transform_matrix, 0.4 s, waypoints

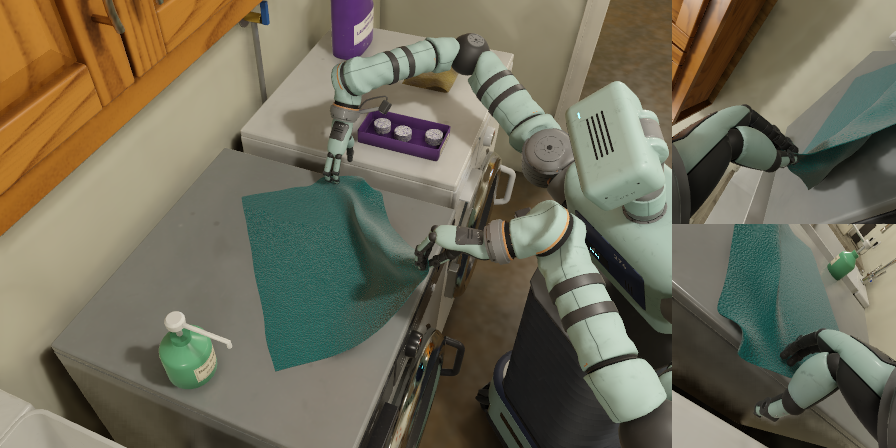R 533 -451 17, -9 -7 -99, 76 64 -12, 60, tips 13 3 105, 18 75 105, 3 76 105. L 554 -31 160, 40 -25 -88, -75 47 -47, 0, tips 12 -35 105, 17 -42 105, 5 -41 106. Camera 893 501 892, -23 -65 -72, -93 36 -3
right matrix: -0.643 0.761 -0.088 0.533 0.766 0.639 -0.075 -0.451 0.000 -0.115 -0.993 0.017; gripper: 0.060; thumb: 0.013 0.003 0.105; index: 0.018 0.075 0.105; middle: 0.003 0.076 0.105
left matrix: -0.527 -0.751 0.397 0.554 -0.850 0.465 -0.248 -0.031 0.002 -0.468 -0.884 0.160; gripper: 0.000; thumb: 0.012 -0.035 0.105; index: 0.017 -0.042 0.105; middle: 0.005 -0.041 0.106

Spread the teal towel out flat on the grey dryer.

right matrix: -0.640 0.762 -0.098 0.539 0.768 0.635 -0.081 -0.468 0.001 -0.128 -0.992 0.014; index: 0.018 0.076 0.106; middle: 0.002 0.075 0.106
left matrix: -0.527 -0.751 0.397 0.554 -0.850 0.466 -0.246 -0.046 0.000 -0.467 -0.884 0.160; thumb: 0.015 -0.056 0.096; index: 0.016 -0.027 0.098; middle: 0.004 -0.033 0.102
